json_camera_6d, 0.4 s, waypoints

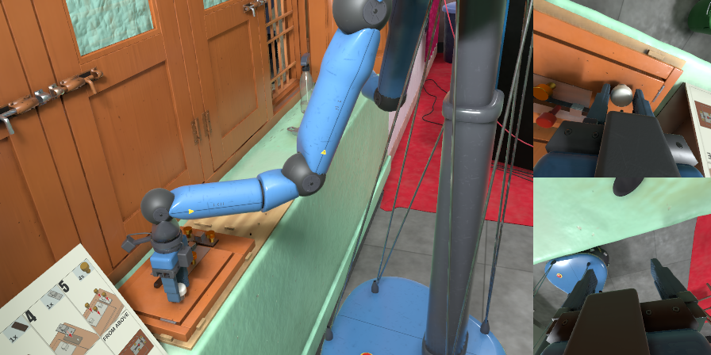R 292 -260 1834, 9 88 47, 47 -45 76, 94. L -203 256 1104, 9 88 47, -23 48 -85, 41. Base. Camera 791, -9 -88 -47
{"right": {"position": [0.292, -0.260, 1.834], "rotation": [-0.879, -0.153, 0.453, 0.469, -0.453, 0.758], "gripper": 0.094}, "left": {"position": [-0.203, 0.256, 1.104], "rotation": [0.969, 0.031, -0.245, -0.230, 0.475, -0.849], "gripper": 0.041}, "base": [0.000, 0.000, 0.000]}

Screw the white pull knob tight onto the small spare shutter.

{"right": {"position": [0.293, -0.260, 1.834], "rotation": [-0.879, -0.153, 0.452, 0.469, -0.453, 0.758], "gripper": 0.094}, "left": {"position": [-0.203, 0.255, 1.104], "rotation": [0.993, -0.114, 0.021, 0.072, 0.463, -0.884], "gripper": 0.001}, "base": [0.000, 0.000, 0.001]}
